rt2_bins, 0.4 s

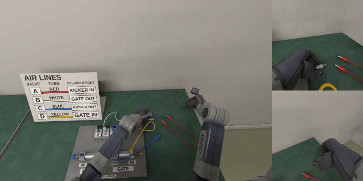R 501 -300 152, 44 37 -82, 64 -76 0, 14, tips 15 26 124, 15 67 126, 6 44 74, -10 40 66, -21 39 59. L 492 -108 21, 2 -58 -81, -100 -5 1, 13, tips 15 -27 125, 15 -67 126, 7 -44 74, -10 -41 66, -21 -39 59. Base. Camera 112 -5 695, 68 -3 -74, -5 -100 0

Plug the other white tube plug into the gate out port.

0 128 128 128 128 128 128 217 128 128 128 128 128 128 128 128 128 128 128 128 128 128 128 128 128 124 128 128 128 220 128 128 128 128 128 128 128 128 128 128 128 128 128 128 128 128 128 128
